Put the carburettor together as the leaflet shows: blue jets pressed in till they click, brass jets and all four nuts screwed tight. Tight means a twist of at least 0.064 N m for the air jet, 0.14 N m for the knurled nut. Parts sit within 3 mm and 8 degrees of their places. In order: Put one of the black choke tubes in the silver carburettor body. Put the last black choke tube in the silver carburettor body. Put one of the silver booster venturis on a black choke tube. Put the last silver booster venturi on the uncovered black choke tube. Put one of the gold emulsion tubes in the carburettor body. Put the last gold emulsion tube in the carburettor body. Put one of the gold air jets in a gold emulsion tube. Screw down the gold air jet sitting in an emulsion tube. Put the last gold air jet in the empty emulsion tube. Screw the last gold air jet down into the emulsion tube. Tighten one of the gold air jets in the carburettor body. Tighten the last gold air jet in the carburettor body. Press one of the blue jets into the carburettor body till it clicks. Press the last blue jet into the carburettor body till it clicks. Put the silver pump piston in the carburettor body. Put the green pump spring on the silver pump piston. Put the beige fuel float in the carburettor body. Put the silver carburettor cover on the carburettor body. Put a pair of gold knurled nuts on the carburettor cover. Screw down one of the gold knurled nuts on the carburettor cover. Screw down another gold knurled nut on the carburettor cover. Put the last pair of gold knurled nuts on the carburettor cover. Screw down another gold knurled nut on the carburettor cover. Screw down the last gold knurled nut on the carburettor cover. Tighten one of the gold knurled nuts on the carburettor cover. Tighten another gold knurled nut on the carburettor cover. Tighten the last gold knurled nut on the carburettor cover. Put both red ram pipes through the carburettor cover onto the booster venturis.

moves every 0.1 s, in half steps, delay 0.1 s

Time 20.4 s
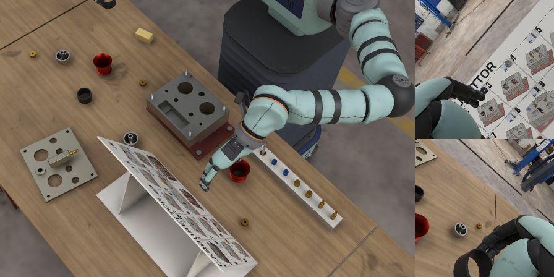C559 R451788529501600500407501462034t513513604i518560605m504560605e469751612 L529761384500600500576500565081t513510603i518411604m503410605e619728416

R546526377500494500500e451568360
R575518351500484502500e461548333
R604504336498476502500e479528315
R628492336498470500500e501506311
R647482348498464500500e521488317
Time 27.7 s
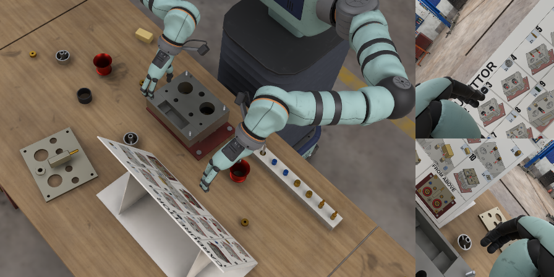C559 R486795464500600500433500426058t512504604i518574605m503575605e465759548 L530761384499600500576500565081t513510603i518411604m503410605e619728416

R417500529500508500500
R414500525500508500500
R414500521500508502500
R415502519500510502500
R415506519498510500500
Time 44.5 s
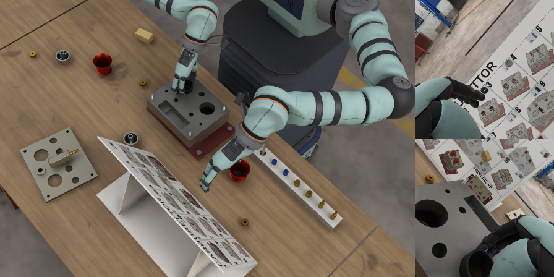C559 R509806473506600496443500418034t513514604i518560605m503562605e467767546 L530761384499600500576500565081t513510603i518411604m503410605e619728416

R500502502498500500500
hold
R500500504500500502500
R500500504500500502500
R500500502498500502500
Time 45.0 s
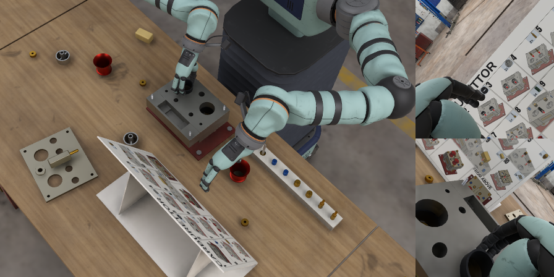C559 R509806473504600495443498418034t513514604i518560605m503562605e467767546 L530761384499600500576500565081t513510603i518411604m503410605e619728416

hold
R500496504
hold
hold
hold
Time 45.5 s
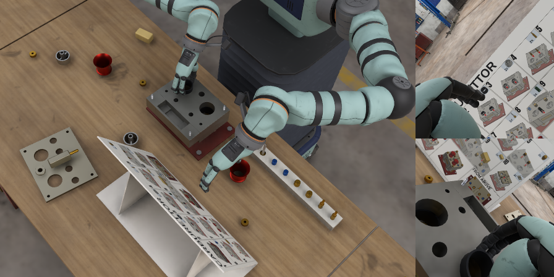C559 R509806473504600495443498418034t513514604i518560605m503562605e467767546 L530761384499600500576500565081t513510603i518411604m503410605e619728416

hold
R500498502t500509499i500495499m500496499
Rt500502500i500499500m500499500
Rt500499500i500501500m500501500
Rt500499500i500502500m500502500
Rt500498500i500502500m500503500
Rt500498500i500503500m500503500
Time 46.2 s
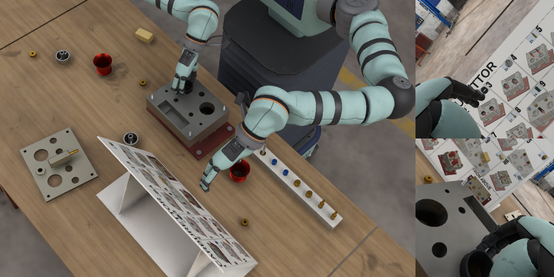C559 R509806473504600494443498418038t513512604i518562605m503563605e467768546 L530761384499600500576500565081t513510603i518411604m503410605e619728416

Rt500493500i500508500m500508500
Rt500488500i500511500m500513500
Rt500488500m500513500
Rt500490499m500510499
Rt500499500
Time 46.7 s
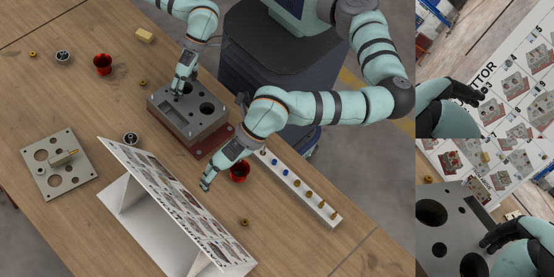C559 R509806473504600495443498418061t513501605i518573605m503577605e467768546 L530761384499600500576500565081t513510603i518411604m503410605e619728416

Rt500504500i499499500m500501499
Rt500511501i499496500m500495500
Rt500503500i500501500m500496501
Rm500496501
Rt500499500
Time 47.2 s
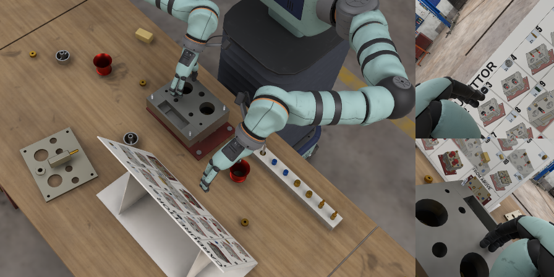C559 R509806473504600495443498418057t513505605i518572605m503576605e467768546 L530761384499600500576500565081t513510603i518411604m503410605e619728416

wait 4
Rt500499500
R502498504
hold
hold
R500484502
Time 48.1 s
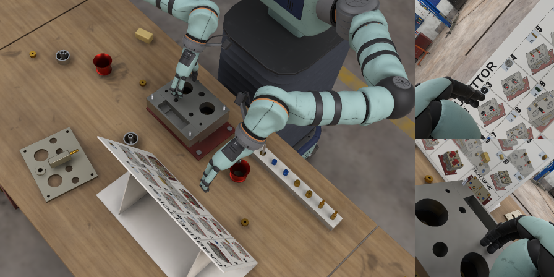C559 R509806473504600495443498418058t512504605i518574605m503575605e467767546 L530761384499600500576500565081t513510603i518411604m503410605e619728416

R498466502
R492446499
R483434492502504500500
R467448471502516500500
R449472455502526500500
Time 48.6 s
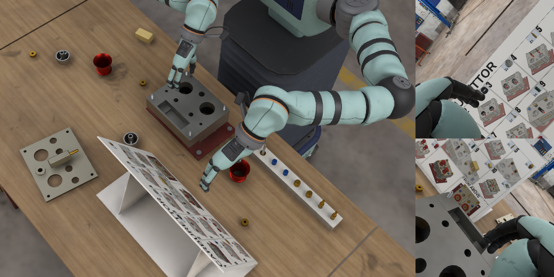C559 R505793469504600495439499421058t512504605i518574605m503575605e466758543 L530761384499600500576500565081t513510603i518411604m503410605e619728416

R436486444504530502500
R432490441504530502500
R430492443502530502500
R432494447500530504500
R435496450500532504500
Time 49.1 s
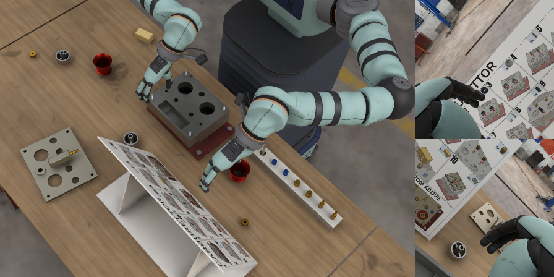C559 R486791454502600499419501441058t512504605i518575605m503575605e470753534 L530761384500600500576500565081t513510603i518411604m503410605e619728416

R437504452502532504500
R443518456502528504500
R454534461500524502500
R471556475498514502500
R487572489
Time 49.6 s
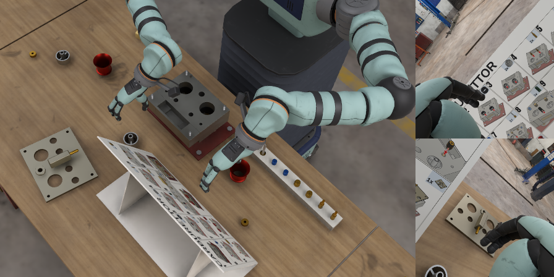C559 R473799442501600501408502462058t512504605i518575605m503575605e478756524 L530761384499600500576500565081t513510603i518411604m503410605e619728416

R494574499
R498566502
R500546504
R499528506
hold
